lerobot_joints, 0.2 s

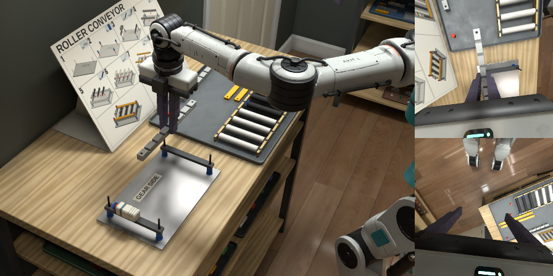R joints 116 4 -91 74 115 -97 72, 440 33 1103, 0 0 -100, 0 100 0, 128. L joints 98 87 -99 69 91 -90 103, 366 661 921, 0 0 -100, -86 -51 0, 15. Torso joints 353. Base. Camera -530 1118 1732, 65 -41 -64, -51 -86 4
{"right_j1.pos": 116.2, "right_j2.pos": 4.0, "right_j3.pos": -91.4, "right_j4.pos": 74.3, "right_j5.pos": 115.2, "right_j6.pos": -97.3, "right_j7.pos": 71.6, "right_grip.pos": 100, "left_j1.pos": 98.4, "left_j2.pos": 87.0, "left_j3.pos": -98.6, "left_j4.pos": 68.8, "left_j5.pos": 90.7, "left_j6.pos": -89.8, "left_j7.pos": 102.8, "left_grip.pos": 12, "t1.pos": 353.1, "forward.pos": 0.0, "left.pos": 0.0, "turn_left.pos": 0.0}

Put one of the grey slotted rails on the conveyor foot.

{"right_j1.pos": 116.2, "right_j2.pos": 4.0, "right_j3.pos": -91.4, "right_j4.pos": 74.2, "right_j5.pos": 115.2, "right_j6.pos": -97.4, "right_j7.pos": 71.6, "right_grip.pos": 100, "left_j1.pos": 97.4, "left_j2.pos": 88.8, "left_j3.pos": -97.4, "left_j4.pos": 60.6, "left_j5.pos": 90.2, "left_j6.pos": -89.9, "left_j7.pos": 93.3, "left_grip.pos": 0, "t1.pos": 353.1, "forward.pos": -0.3, "left.pos": 0.0, "turn_left.pos": 0.0}
